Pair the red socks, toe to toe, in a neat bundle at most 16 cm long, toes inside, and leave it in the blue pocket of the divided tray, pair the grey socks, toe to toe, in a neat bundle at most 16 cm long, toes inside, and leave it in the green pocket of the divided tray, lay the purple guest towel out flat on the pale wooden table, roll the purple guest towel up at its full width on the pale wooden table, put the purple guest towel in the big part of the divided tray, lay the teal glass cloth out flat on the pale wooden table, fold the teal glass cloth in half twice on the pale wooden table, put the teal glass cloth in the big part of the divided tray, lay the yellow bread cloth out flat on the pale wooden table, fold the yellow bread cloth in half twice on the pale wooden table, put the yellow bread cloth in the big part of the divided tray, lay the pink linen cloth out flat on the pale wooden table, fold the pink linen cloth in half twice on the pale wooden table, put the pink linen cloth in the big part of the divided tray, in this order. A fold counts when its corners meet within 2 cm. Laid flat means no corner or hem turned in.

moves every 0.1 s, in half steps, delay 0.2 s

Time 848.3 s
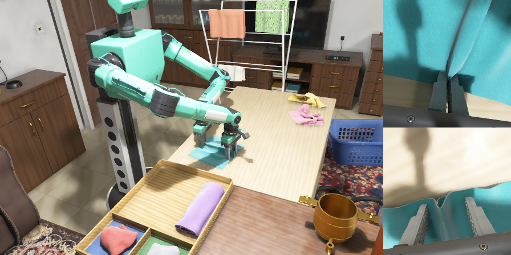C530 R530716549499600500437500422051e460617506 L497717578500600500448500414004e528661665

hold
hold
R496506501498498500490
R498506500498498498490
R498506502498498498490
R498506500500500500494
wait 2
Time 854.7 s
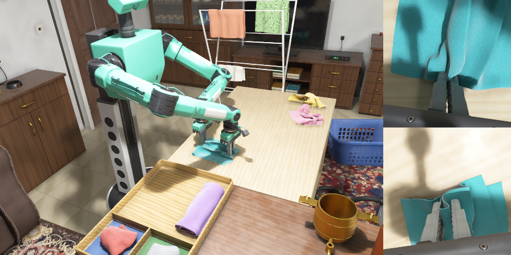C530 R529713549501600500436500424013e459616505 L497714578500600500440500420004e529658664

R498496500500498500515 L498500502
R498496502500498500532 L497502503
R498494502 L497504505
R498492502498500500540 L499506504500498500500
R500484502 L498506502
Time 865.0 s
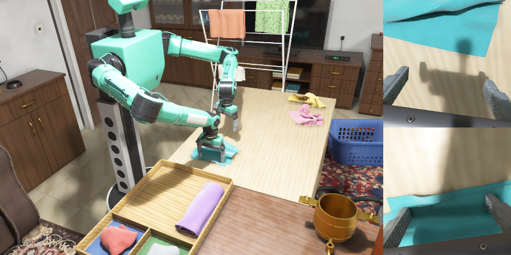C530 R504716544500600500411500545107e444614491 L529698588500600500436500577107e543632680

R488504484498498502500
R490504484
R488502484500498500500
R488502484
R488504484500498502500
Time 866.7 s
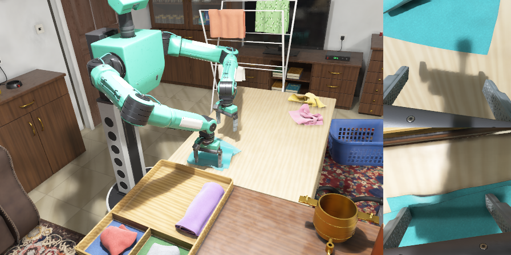C530 R500716536500600500409500542107e438613487 L529699587500600500436500577107e542633677

L487544470500502500500
L489538478
L493534485
L494530489
L495524495
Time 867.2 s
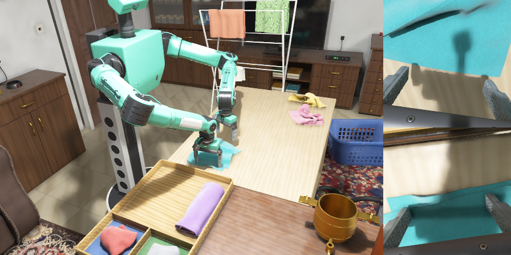C530 R500716536500600500409500542107e438613487 L527710580500600500437500578107e540639670

L498518498
L500512500
L500508500
L498504500
hold
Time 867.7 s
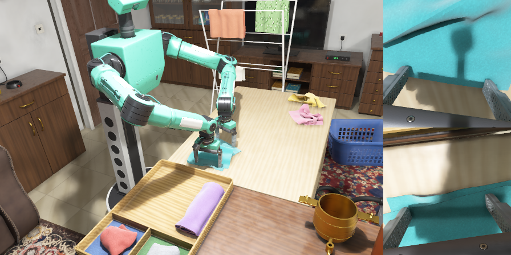C530 R500716536500600500409500542107e438613487 L526715578500600500437500578107e539642669

hold
hold
L500500500
L500502500
L498504500
L498504502
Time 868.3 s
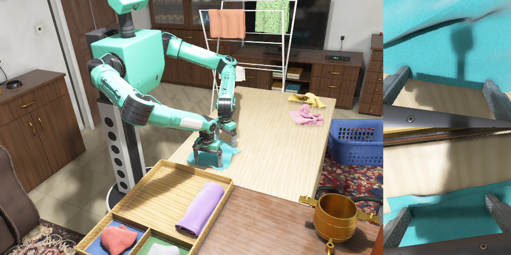C530 R500716536500600500409500542107e438613487 L527716578500600500437500578107e539642668

L498504502
L498506502
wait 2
L497504505500496500500
L494504509500492500500
L492504512500488500500
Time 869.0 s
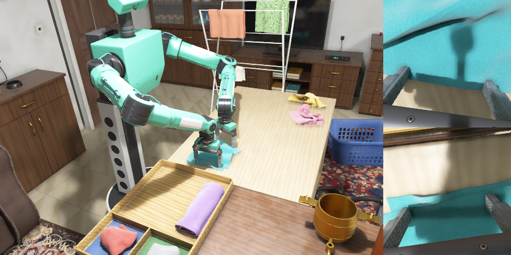C530 R500716536500600500409500542107e438613487 L526716578500600500436500577107e538642669

L493504514500484500500
L493504516500484500500
L491504516500484500500
L491504516500486500500
L491504514500486500500
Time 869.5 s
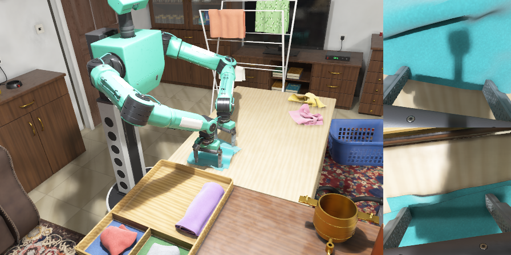C530 R500716536500600500409500542107e438613487 L525716581500600499427500569107e538644672

L493504514502484500500
L491504516502484500500
L491504516500486500500
L493504516500486500500
L493504516500484500500
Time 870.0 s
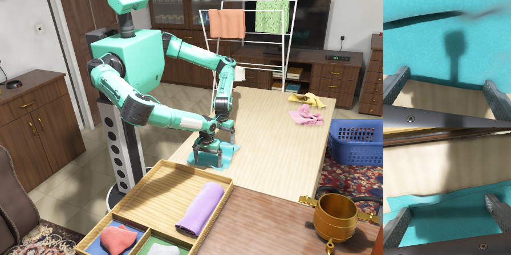C530 R500716536500600500409500542107e438613487 L523716584500600500419500559107e538645675

L491506514500484500500
L491504514500486500500
L491504516502486500500
L493504514502488500500
hold
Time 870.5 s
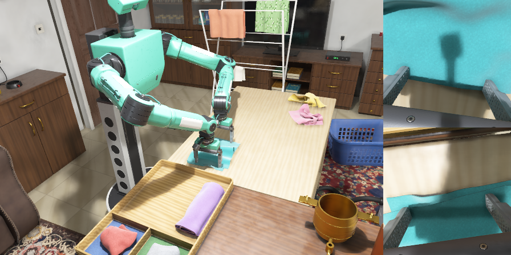C530 R500716536500600500409500542107e438613487 L521716587500600499412500548107e538646678

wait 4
R497502497
R494502493
R492502490
R491502488498502502500
R491502488
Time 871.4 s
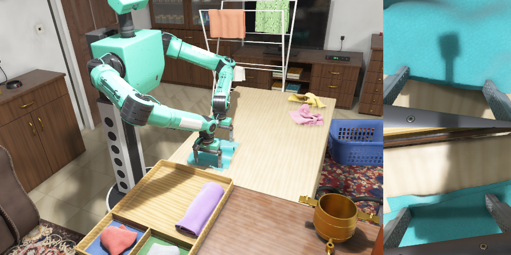C530 R500716535500600500409500542107e437613486 L521716588500600500411500546107e538646678

R491502488
R489502486500502500500
R489502486
R491502488
R491502488500502502500
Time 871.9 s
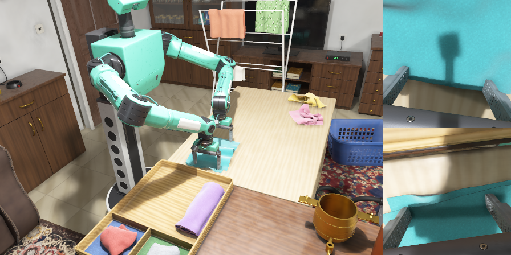C530 R498716532500600500410500543107e434612485 L521716588500600500411500546107e538646678

R491502488
R491502488
R492502490
hold
hold
